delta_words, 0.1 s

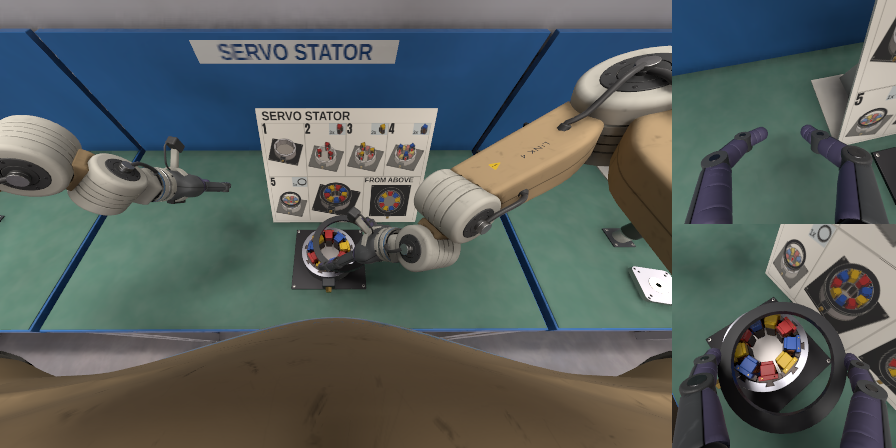R 22 481 227, -46 79 41, 65 -1 76, 126, tips 0 -79 144, 0 76 145. L -298 431 360, 12 76 64, 98 0 -17, 38, tips 0 28 146, 0 -27 146. Base. Head 0 60. Camera 579, 0 87 50, 100 0 0

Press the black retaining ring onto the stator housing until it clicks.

R left 33 down 6 near 5 ccw 1 close 2t500521507i500471507 L right 0 tipaway 0 close 1i500500500
